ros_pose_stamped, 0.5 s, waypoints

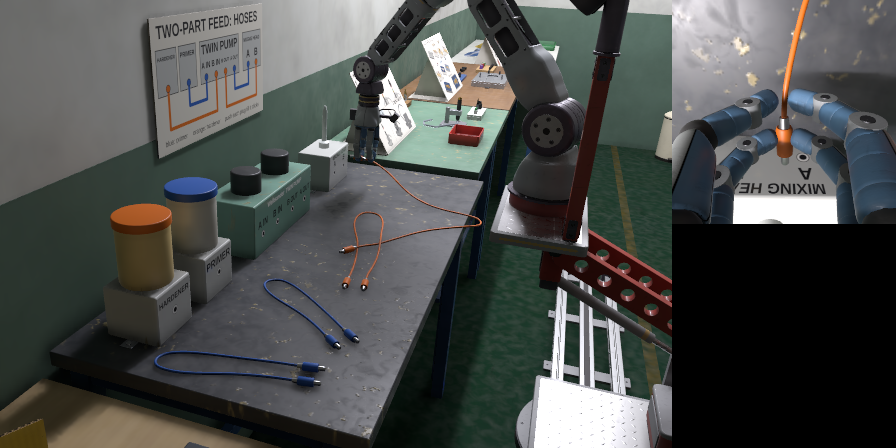R 780 -150 105, 0 1 -100, -5 100 1, 7, tips 18 -11 146, 18 11 146, -18 13 147, -18 -13 147. Base. Camera 279 1574 654, 29 -87 -39, -94 -34 4
pose: {position: {x: 0.7800, y: -0.1504, z: 0.1051}, orientation: {x: -0.026, y: 1.000, z: 0.004, w: 0.000}}
gripper: {position: 0.0068}
thumb: {thumb_x: 0.0184, thumb_y: -0.0114, thumb_z: 0.1462}
index: {index_x: 0.0184, index_y: 0.0113, index_z: 0.1461}
middle: {middle_x: -0.0184, middle_y: 0.0126, middle_z: 0.1468}
ring: {ring_x: -0.0184, ring_y: -0.0128, ring_z: 0.1471}
base: {forward: 0.0000, left: 0.0000, turn_left: 0.000}

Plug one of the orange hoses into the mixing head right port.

pose: {position: {x: 0.7799, y: -0.1499, z: 0.1052}, orientation: {x: -0.026, y: 1.000, z: 0.003, w: 0.000}}
gripper: {position: 0.0066}
index: {index_x: 0.0184, index_y: 0.0107, index_z: 0.1461}
middle: {middle_x: -0.0184, middle_y: -0.0025, middle_z: 0.1407}
ring: {ring_x: -0.0184, ring_y: 0.0032, ring_z: 0.1398}
base: {forward: 0.0000, left: -0.0099, turn_left: 0.001}
